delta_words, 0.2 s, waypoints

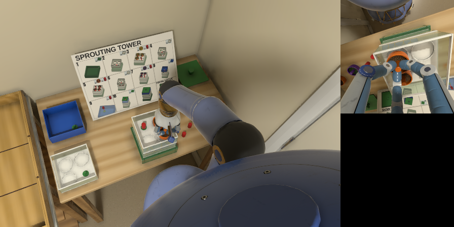R 59 892 439, 0 100 0, -92 0 39, 7, tips 0 -10 146, 11 6 146, -10 5 146. Base. Camera 1047, 7 86 50, 100 -9 0

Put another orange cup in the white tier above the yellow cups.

R down 7 tipaway 0 close 7t500507496i490494494m510495494
